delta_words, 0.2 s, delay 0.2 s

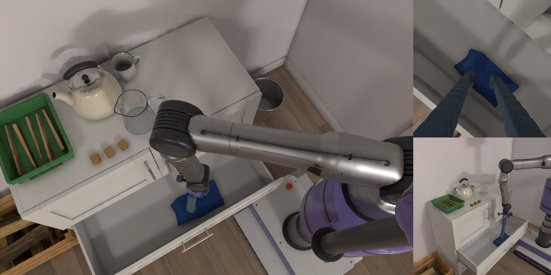R -48 1609 305, -6 100 -3, 45 5 89, 52. Camera 2021, 1 93 37, 100 -1 0

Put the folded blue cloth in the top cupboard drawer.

R right 33 down 7 away 18 cw 15 tipright 2
